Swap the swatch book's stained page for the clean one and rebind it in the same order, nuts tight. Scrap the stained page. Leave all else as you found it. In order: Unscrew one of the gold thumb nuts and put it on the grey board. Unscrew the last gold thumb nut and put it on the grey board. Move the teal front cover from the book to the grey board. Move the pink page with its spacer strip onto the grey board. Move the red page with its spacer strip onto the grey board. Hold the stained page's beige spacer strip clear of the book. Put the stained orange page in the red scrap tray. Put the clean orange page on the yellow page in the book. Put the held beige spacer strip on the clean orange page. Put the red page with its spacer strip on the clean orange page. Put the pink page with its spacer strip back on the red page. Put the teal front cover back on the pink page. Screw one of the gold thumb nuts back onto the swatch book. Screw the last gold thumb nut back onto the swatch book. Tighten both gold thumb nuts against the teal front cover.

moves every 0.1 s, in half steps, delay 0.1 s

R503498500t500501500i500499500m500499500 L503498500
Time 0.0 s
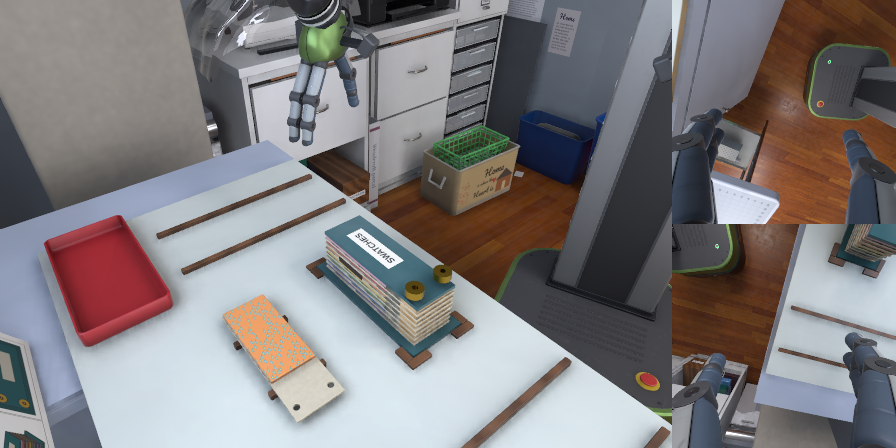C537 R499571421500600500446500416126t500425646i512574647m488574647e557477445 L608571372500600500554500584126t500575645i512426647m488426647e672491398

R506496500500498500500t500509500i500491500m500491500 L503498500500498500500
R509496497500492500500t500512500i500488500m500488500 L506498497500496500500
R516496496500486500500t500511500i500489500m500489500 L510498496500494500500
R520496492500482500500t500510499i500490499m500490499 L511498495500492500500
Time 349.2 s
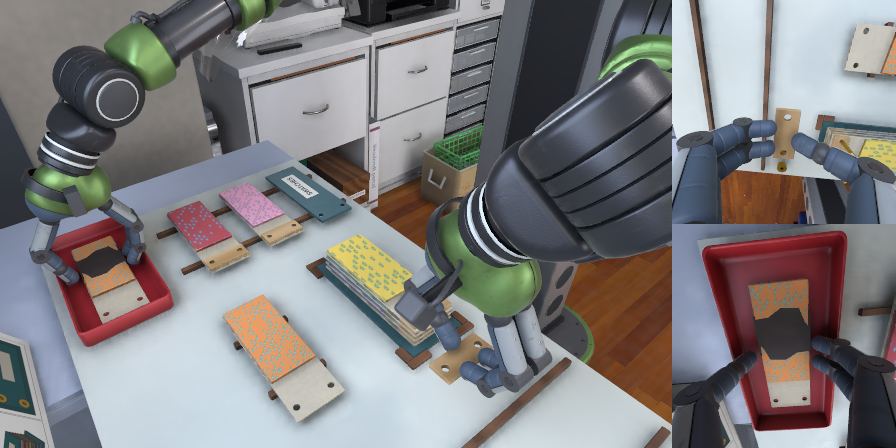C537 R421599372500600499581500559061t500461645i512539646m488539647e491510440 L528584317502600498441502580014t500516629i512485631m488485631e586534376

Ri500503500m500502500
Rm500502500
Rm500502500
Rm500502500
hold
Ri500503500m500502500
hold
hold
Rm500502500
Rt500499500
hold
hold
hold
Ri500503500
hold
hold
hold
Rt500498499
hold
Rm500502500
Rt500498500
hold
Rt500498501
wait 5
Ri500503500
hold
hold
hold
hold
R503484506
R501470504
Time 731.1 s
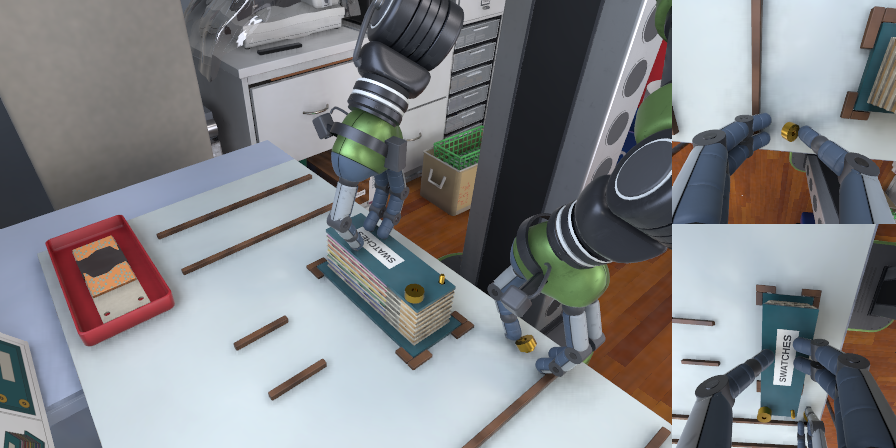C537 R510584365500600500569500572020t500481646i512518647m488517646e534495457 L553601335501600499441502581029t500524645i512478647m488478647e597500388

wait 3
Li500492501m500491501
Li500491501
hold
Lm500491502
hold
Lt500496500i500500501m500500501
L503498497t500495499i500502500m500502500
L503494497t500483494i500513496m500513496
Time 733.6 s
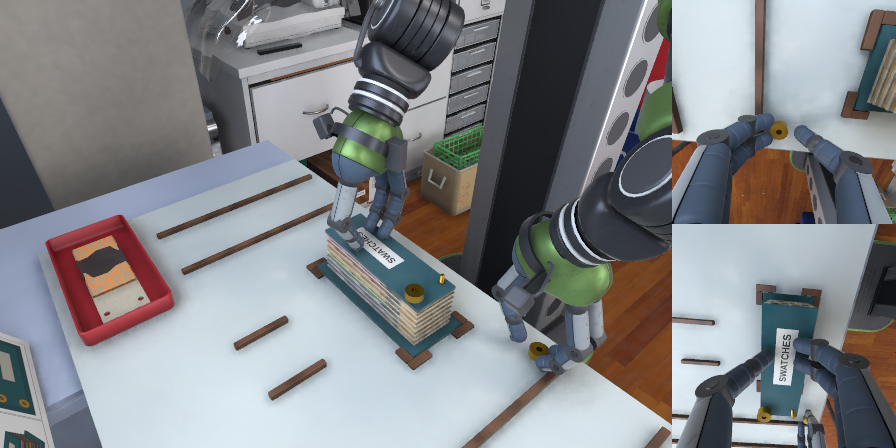C537 R510584365500600500569500572020t500481646i512518647m488517646e534495457 L554600334501600499441502581022t500520646i512481647m488481646e597500388

L500496503
hold
L500496503
L500496503
L500496503500496500500
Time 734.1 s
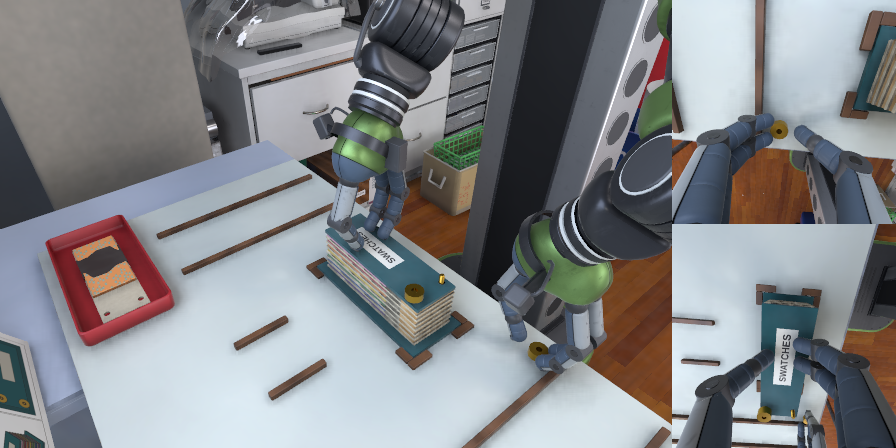C537 R510584365500600500569500572020t500481646i512518647m488517646e534495457 L554600334501600499441502581022t500520646i512481647m488481646e597500388

L500494503500490500500
L501494501500476500500
L501494501500466500500
L501494501500458500500
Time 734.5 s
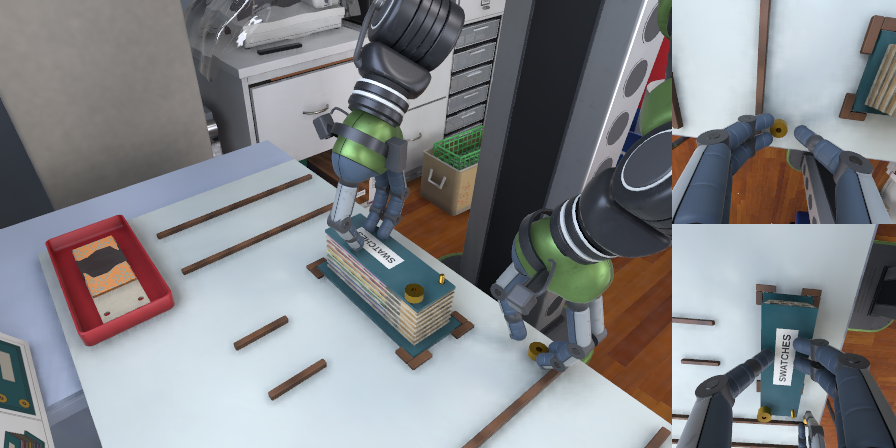C537 R510584365500600500569500572020t500481646i512518647m488517646e534495457 L554599335501600499436502577022t500520646i512481647m488481646e598500389

L501494501500454500500
L501494501500454500500
L500496503499454501500
L500496503497454500500
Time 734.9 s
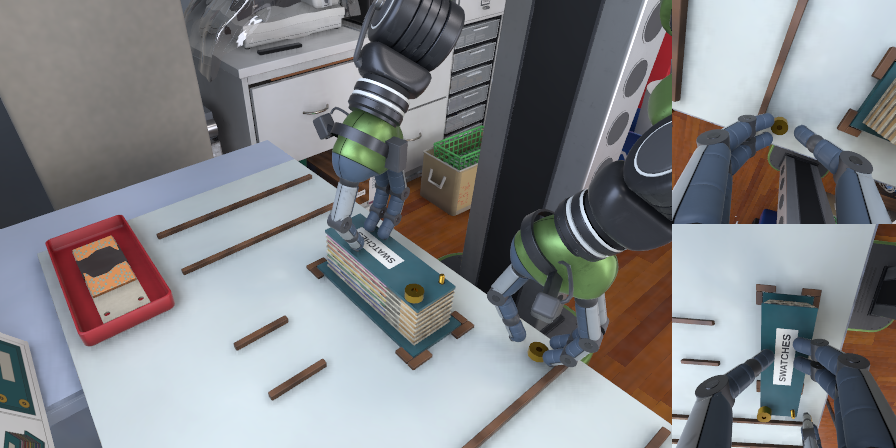C537 R510584365500600500569500572020t500481646i512518647m488517646e534495457 L554598334502600500418501557022t500520646i512481647m488481646e600501393

L500496503499454501500
L501494501500454500500
L501496501500454500500
L503496500500454500500
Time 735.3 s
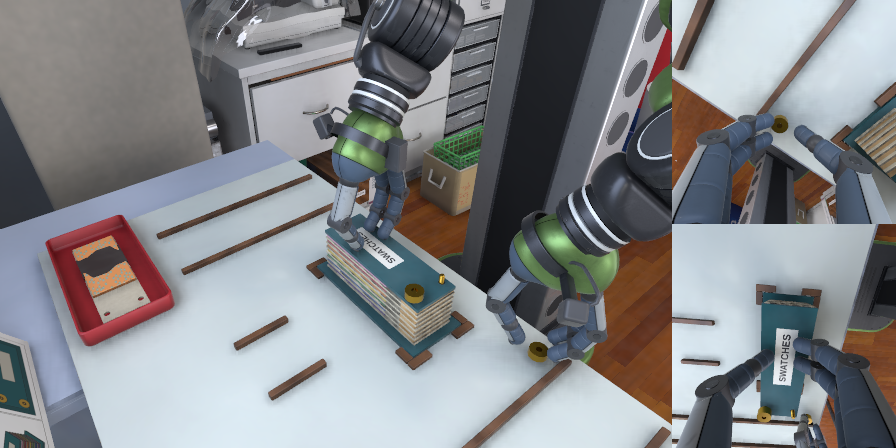C537 R510584365500600500569500572020t500481646i512518647m488517646e534495457 L554598334502600500405502532022t500520646i512481647m488481646e602501398

L503498500500454500500
L504498499497454500500
L506498500497454500500
L504500501497456500500
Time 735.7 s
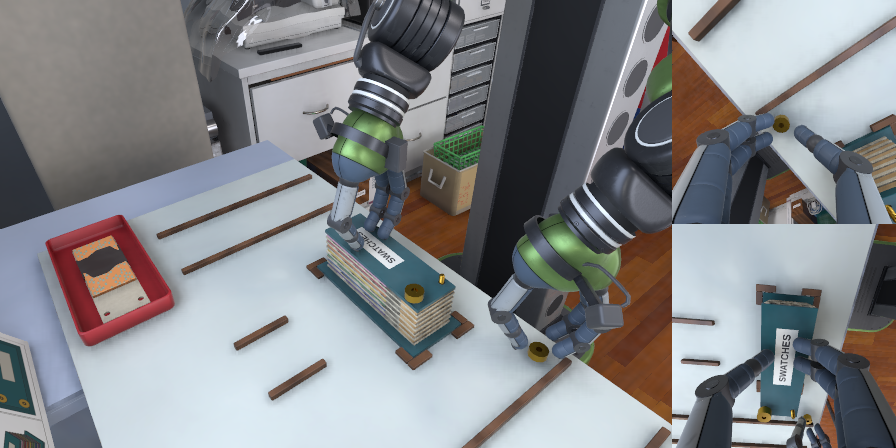C537 R510584365500600500569500572020t500481646i512518647m488517646e534495457 L554597334502600501400502503022t500520646i512481647m488481646e604501402

L503498500499456501500
L501500501500460500500
L501500501500462500500
L499502501500466500500
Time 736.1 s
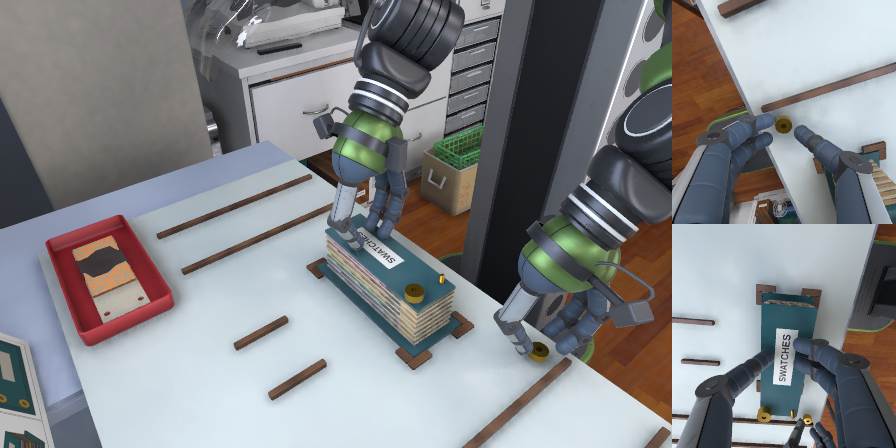C537 R510584365500600500569500572020t500481646i512518647m488517646e534495457 L555598334502600501403502476022t500520646i512481647m488481646e606501406

L500502503500470500500
L500500503500474500500
L500500503499478501500
L500500503497482500500
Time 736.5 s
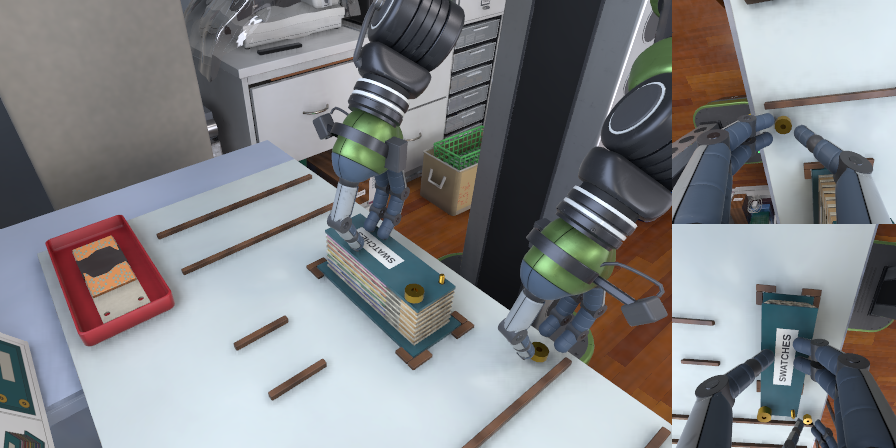C537 R510584365500600500569500572020t500481646i512518647m488517646e534495457 L555598334501600502409502458022t500520646i512481647m488481646e607501407

L501500501499486499500
L501500501500490500500
hold
hold
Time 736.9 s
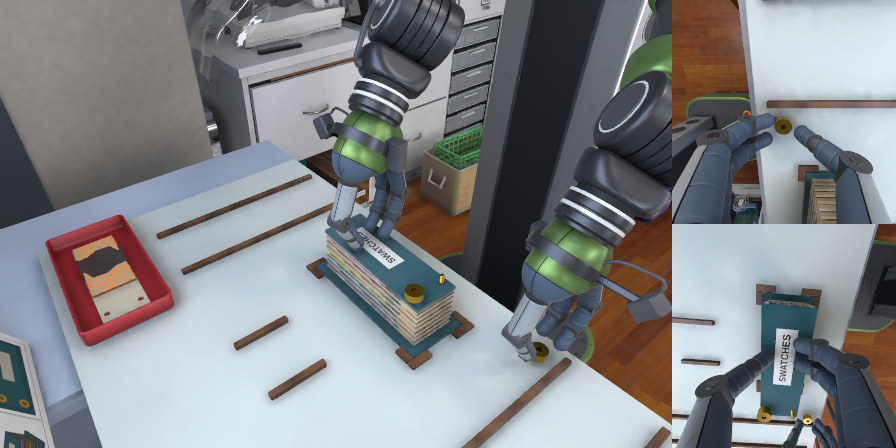C537 R510584365500600500569500572020t500481646i512518647m488517646e534495457 L555598334502600501414502449022t500520646i512481647m488481646e607501407

hold
hold
hold
L503498503
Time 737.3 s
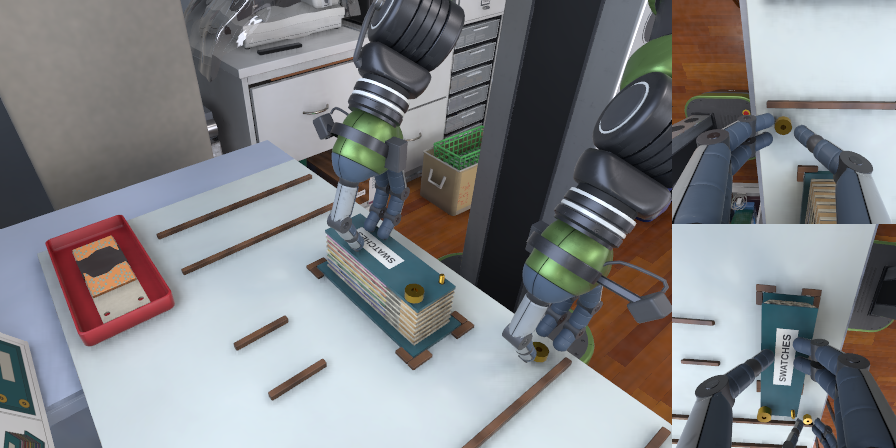C537 R510584365500600500569500572020t500481646i512518647m488517646e534495457 L555598334501600501414502448022t500520646i512481647m488481646e607501408

hold
hold
hold
hold
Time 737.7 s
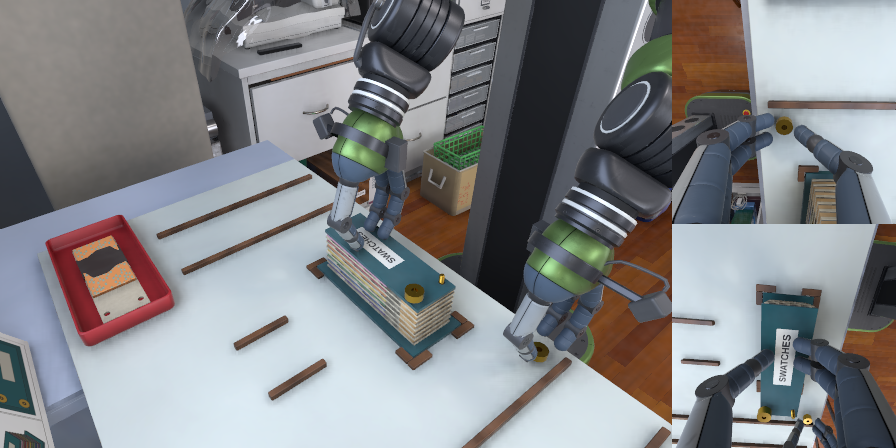C537 R510584365500600500569500572020t500481646i512518647m488517646e534495457 L555598334501600501414502449022t500520646i512481647m488481646e607501408

hold
hold
hold
hold
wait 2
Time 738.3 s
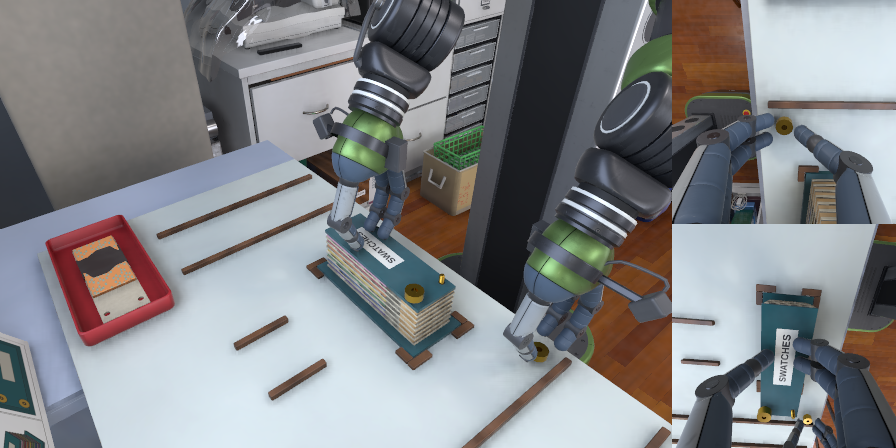C537 R510584365500600500569500572020t500481646i512518647m488517646e534495457 L555598334501600501414502449022t500520646i512481647m488481646e607501408

L499500501
L496502499
L496506499
L497508500
L500508503
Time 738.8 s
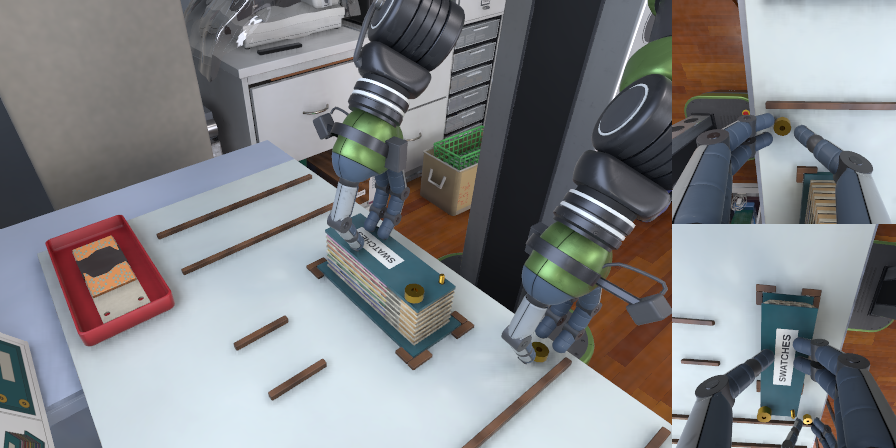C537 R510584365500600500569500572020t500481646i512518647m488517646e534495457 L555599333501600501414502449022t500520646i512481647m488481646e607501407

L500508503
L501506504
L500504503
hold
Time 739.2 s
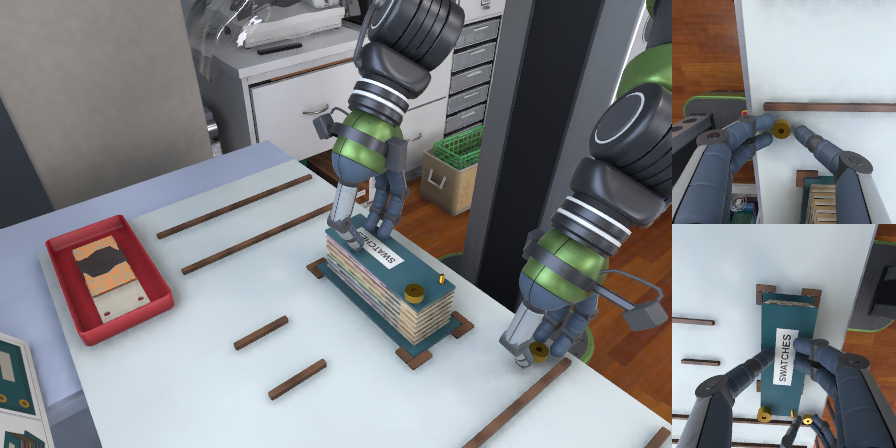C537 R510584365500600500569500572020t500481646i512518647m488517646e534495457 L554601333501600501414502449022t500520646i512481647m488481646e606501406

hold
hold
L503498500
hold
hold
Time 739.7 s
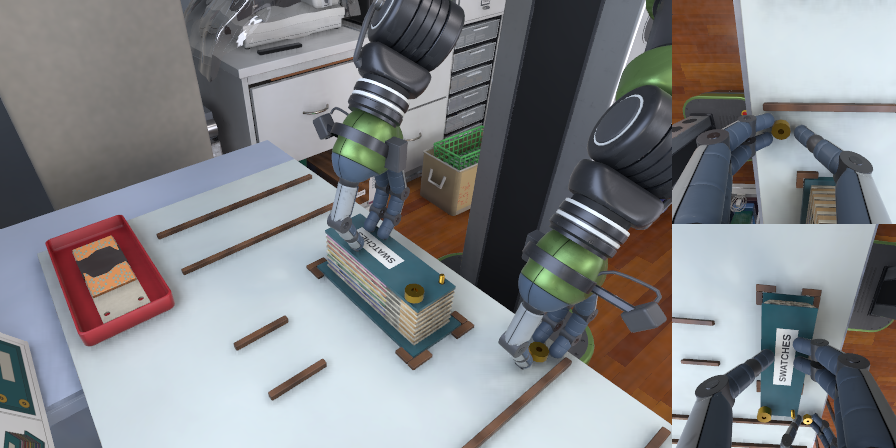C537 R510584365500600500569500572020t500481646i512518647m488517646e534495457 L554601333501600501414502449022t500520646i512481647m488481646e606501406

hold
Lt500495500i500505500m500504500
Li500506500m500505500
hold
Lt500497499i500502499m500502500
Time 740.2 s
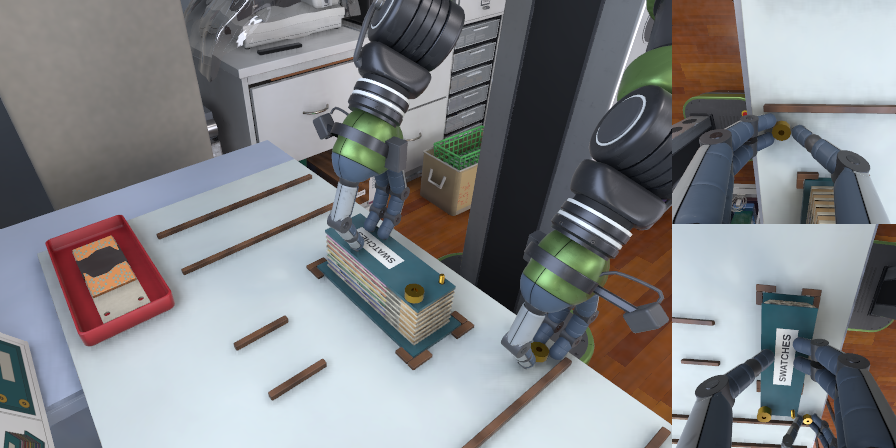C537 R510584365500600500569500572020t500481646i512518647m488517646e534495457 L555601333501600501414502449016t500517646i512484647m488483647e606501406

Lt500499500i500501500m500502500
L501498501
hold
hold
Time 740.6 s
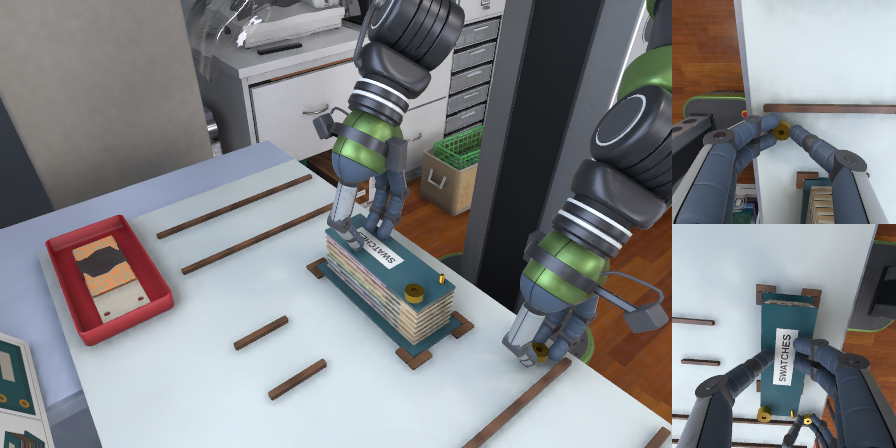C537 R510584365500600500569500572020t500481646i512518647m488517646e534495457 L555601333501600501414502449012t500515646i512486647m488486647e606501406

hold
hold
hold
hold
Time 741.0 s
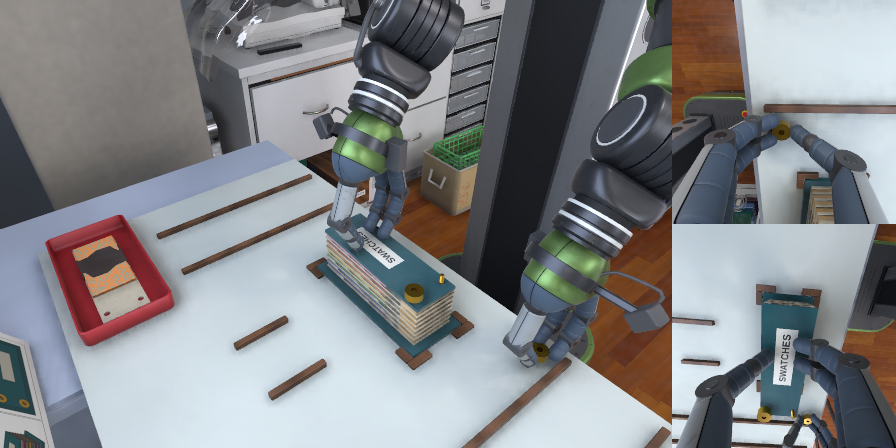C537 R510584365500600500569500572020t500481646i512518647m488517646e534495457 L555601333501600501414502449011t500515646i512486647m488486647e606501406

hold
hold
hold
hold
hold
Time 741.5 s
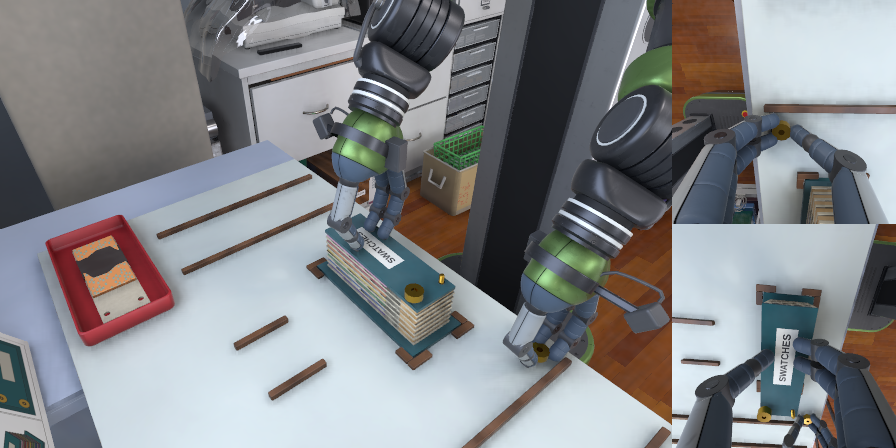C537 R510584365500600500569500572020t500481646i512518647m488517646e534495457 L555601333501600501414502449011t500515646i512486647m488486647e606501406

hold
hold
hold
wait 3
Lt500498500i500502500
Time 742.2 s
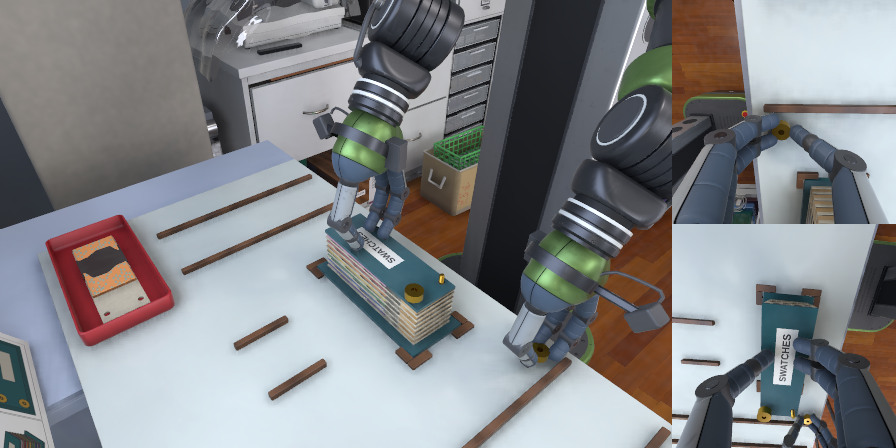C537 R510584365500600500569500572020t500481646i512518647m488517646e534495457 L555601333501600501414502449011t500515646i512487647m488486647e606501406

Lt500497499i500503499m500502500
Lt500494498i500504499m500504499
Li500504499
Li500503499
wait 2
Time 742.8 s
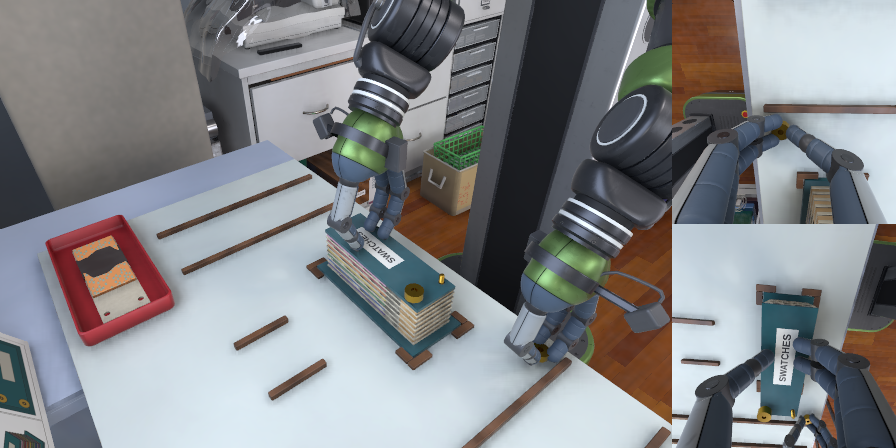C537 R510584365500600500569500572020t500481646i512518647m488517646e534495457 L555601333501600501414502449005t500511645i512490646m488488646e606501406

Lt500499500i500501500m500501500
hold
Lt500499500
Lt500499500i500501500m500501500
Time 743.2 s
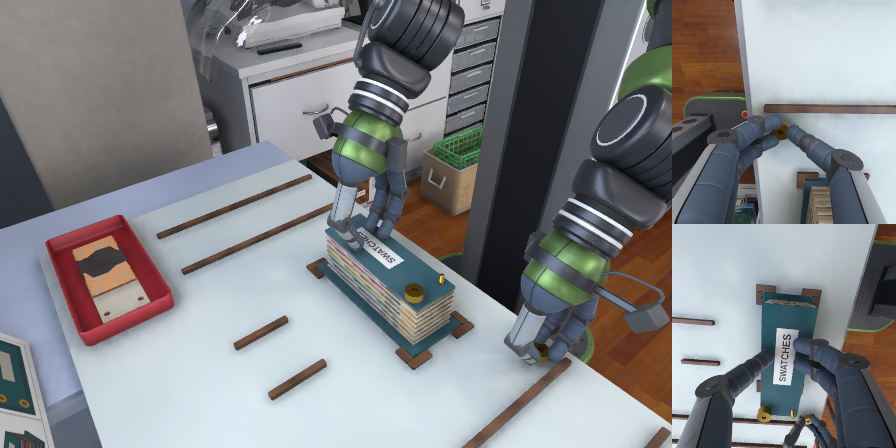C537 R510584365500600500569500572020t500481646i512518647m488517646e534495457 L555601333501600501414502449006t500511645i512489646m488488646e606501406

hold
hold
Lt500500499i500500499
Lt500499500i500501500
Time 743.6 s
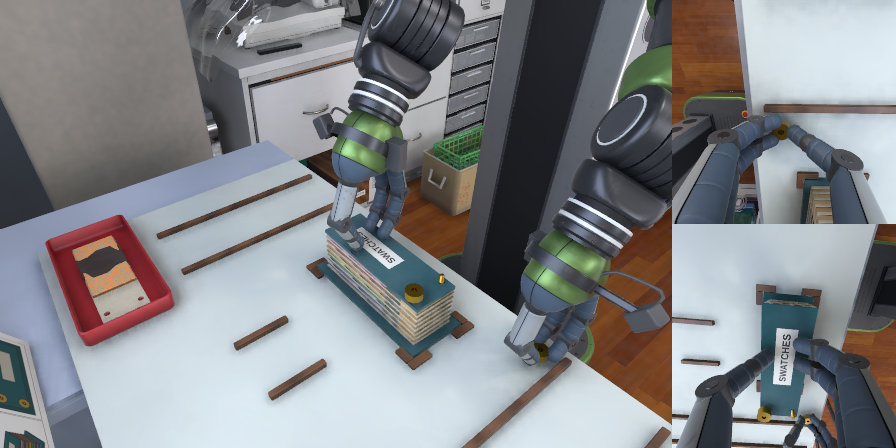C537 R510584365500600500569500572020t500481646i512518647m488517646e534495457 L555601333501600501414502449006t500512645i512489647m488488647e606501406

hold
Lt500499500i500501500
Lt500498500
hold
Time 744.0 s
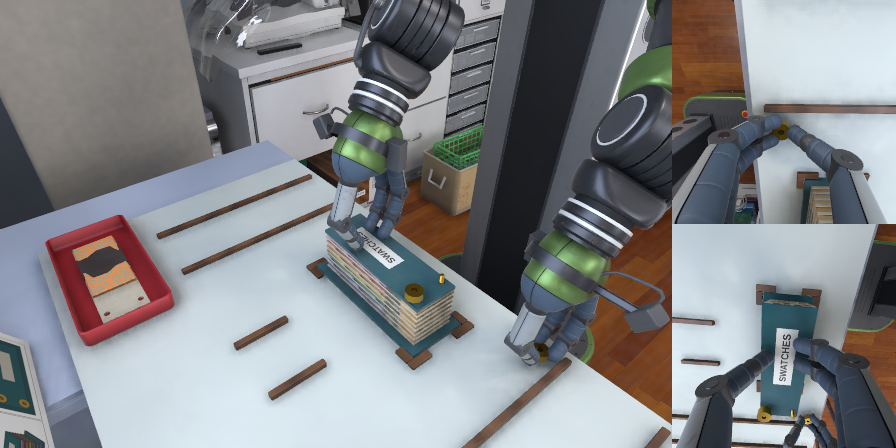C537 R510584365500600500569500572020t500481646i512518647m488517646e534495457 L555601333501600501414502449006t500512646i512489647m488488647e606501406

hold
hold
Lt500500499i500500499
Lt500499500i500502500
hold
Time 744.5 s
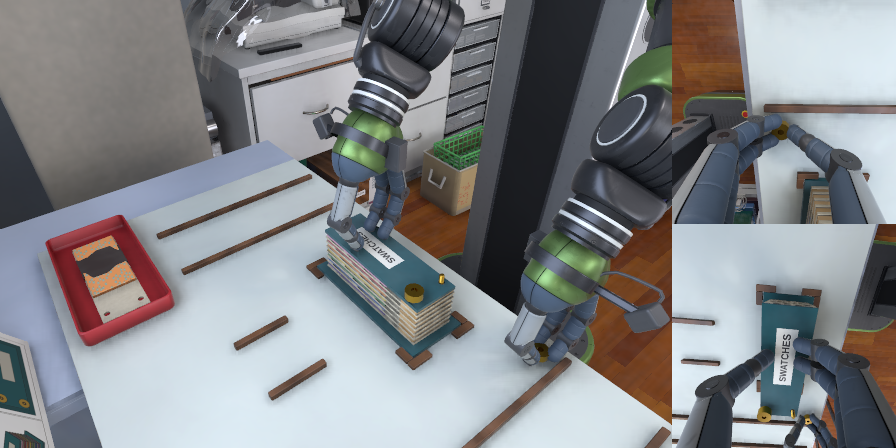C537 R510584365500600500569500572020t500481646i512518647m488517646e534495457 L555601333501600501414502449006t500511646i512489646m488488647e606501406

Lt500500499i500501500
Lt500498499
Lt500500499i500500499
hold
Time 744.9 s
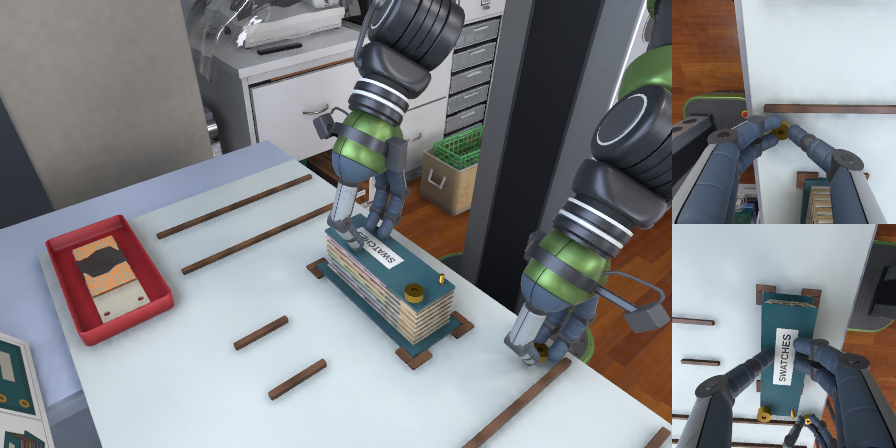C537 R510584365500600500569500572020t500481646i512518647m488517646e534495457 L555601333501600501414502449007t500512645i512489647m488487647e606501406

hold
hold
Lt500498500i500501500m500502499
Lt500496499i500503500m500504499
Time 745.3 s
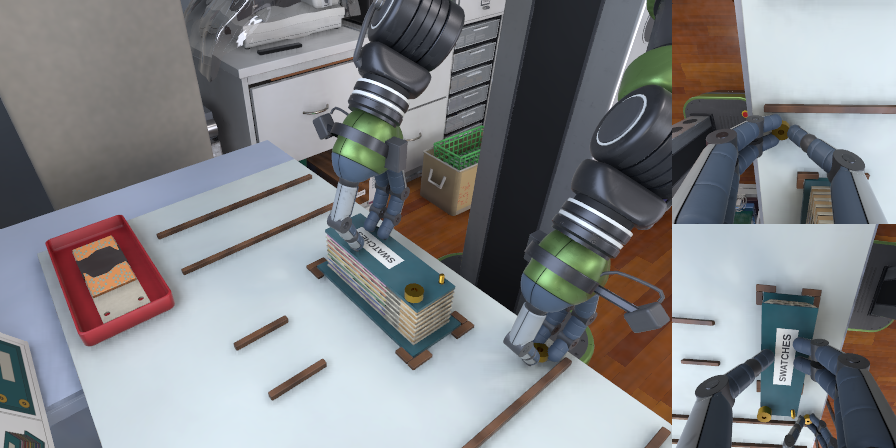C537 R510584365500600500569500572020t500481646i512518647m488517646e534495457 L555601333501600501414502449007t500512645i512489646m488488647e606501406

hold
Lt500496499i500504499
Li500503499m500502499
Lt500498500i500502500m500501500
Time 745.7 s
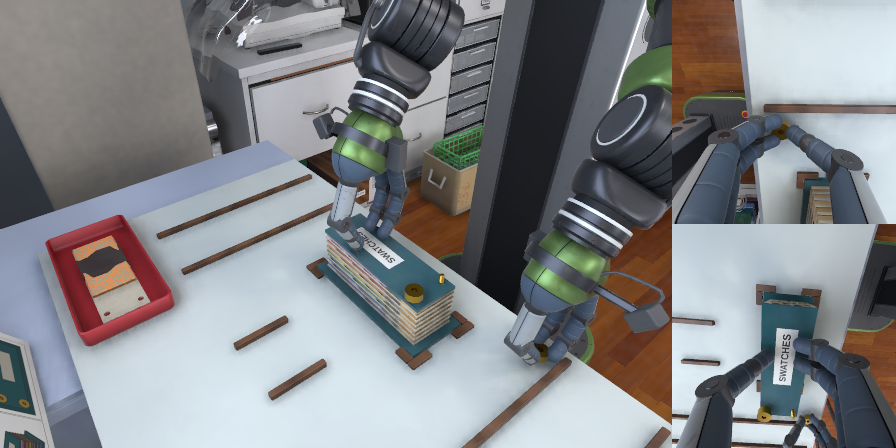C537 R510584365500600500569500572020t500481646i512518647m488517646e534495457 L555601333501600501414502449004t500511645i512490647m488490646e606501406

hold
hold
Li500501499
Lt500499499m500501499
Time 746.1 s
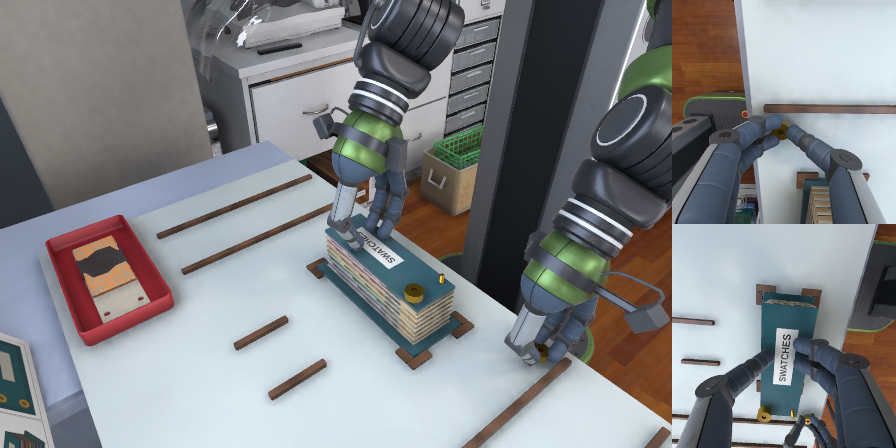C537 R510584365500600500569500572020t500481646i512518647m488517646e534495457 L555601333501600501414502449004t500511646i512490647m488489647e606501406

Lt500498499
hold
Lt500500499i500499500m500501500
Lt500498500i500502500m500502500
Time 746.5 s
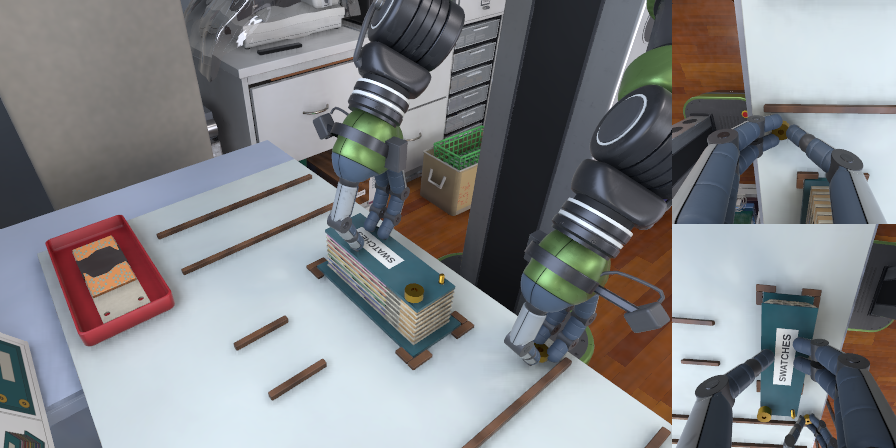C537 R510584365500600500569500572020t500481646i512518647m488517646e534495457 L555601333501600501414502449005t500511645i512490646m488489646e606501406

Lt500498500
hold
hold
hold
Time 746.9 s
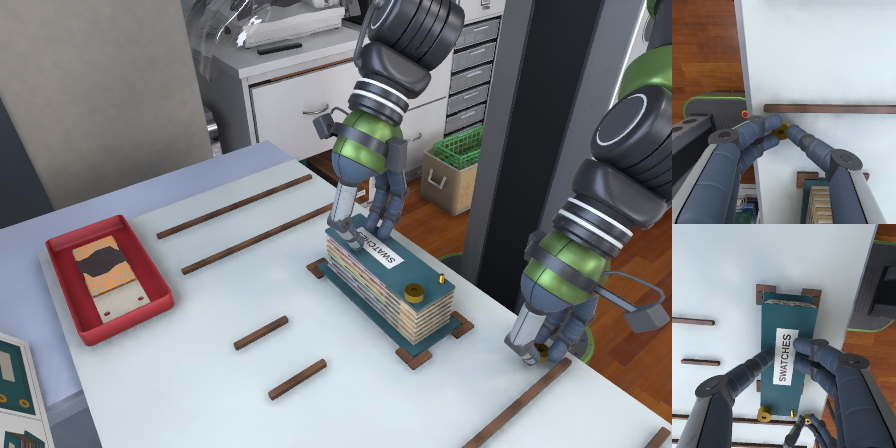C537 R510584365500600500569500572020t500481646i512518647m488517646e534495457 L555601333501600501414502449004t500511646i512490647m488489647e606501406

hold
hold
hold
hold
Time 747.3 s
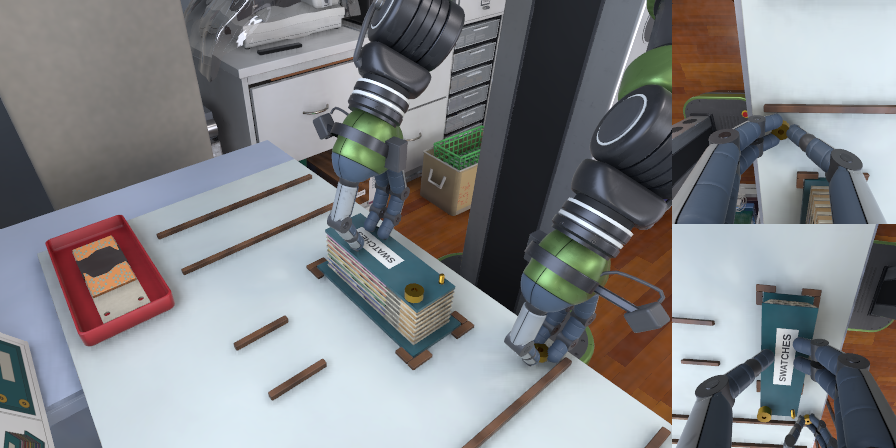C537 R510584365500600500569500572020t500481646i512518647m488517646e534495457 L555601333501600501414502449006t500512646i512489647m488488647e606501406

hold
hold
hold
hold
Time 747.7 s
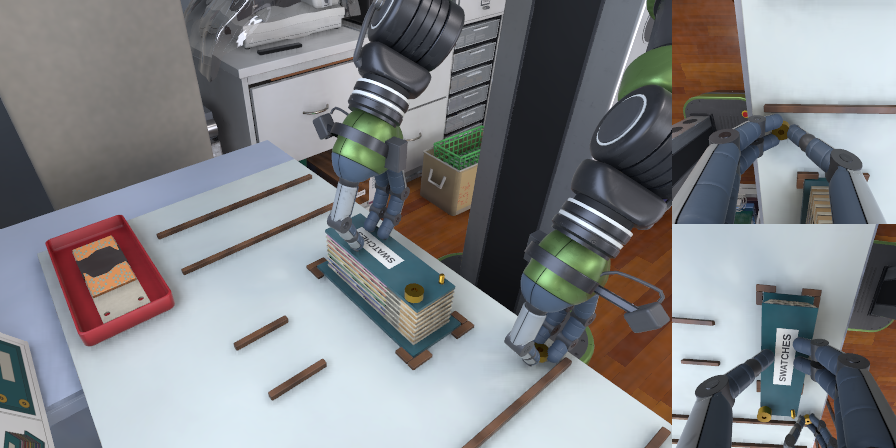C537 R510584365500600500569500572020t500481646i512518647m488517646e534495457 L555601333501600501414502449005t500511646i512490647m488489647e606501406

hold
hold
hold
hold
hold
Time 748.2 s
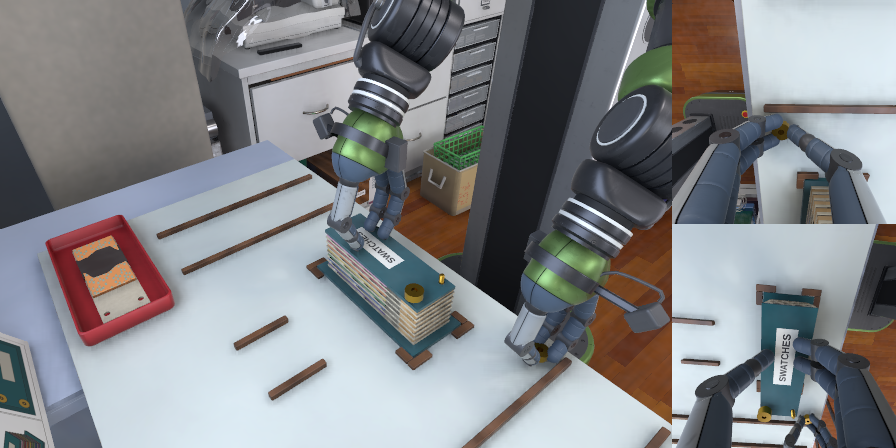C537 R510584365500600500569500572020t500481646i512518647m488517646e534495457 L555601333501600501414502449005t500511646i512490647m488489647e606501406

hold
hold
Lt500500499i500499499m500500499
Lt500498499i500501499m500501499
